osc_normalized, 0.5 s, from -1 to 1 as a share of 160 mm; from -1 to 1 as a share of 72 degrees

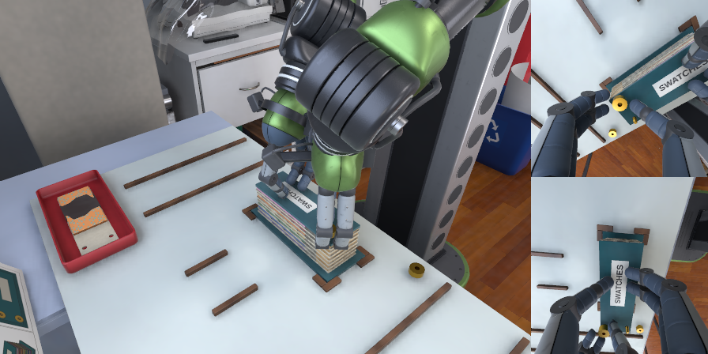R 462 117 94, 0 0 -100, -98 -18 0, 15, tips 0 -17 144, 12 16 146, -12 16 146. L 480 222 96, 0 -1 -100, -65 -76 0, 27, tips 0 23 145, 12 -22 146, -12 -21 147. Base. Camera 749 465 446, -46 -66 -60, -81 59 -3

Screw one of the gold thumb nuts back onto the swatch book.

[0.000, 0.000, 0.000, 0.000, 0.000, 0.000, 0.72, 0.000, 0.000, 0.000, 0.000, 0.000, 0.000, 0.000, 0.000, 0.000, 0.000, 0.006, 0.001, 0.002, -0.004, 0.517, 0.57, 0.000, 0.000, 0.000, 0.000, 0.000, 0.000, 0.000, 0.000, 0.000, 0.000, 0.000, 0.000]
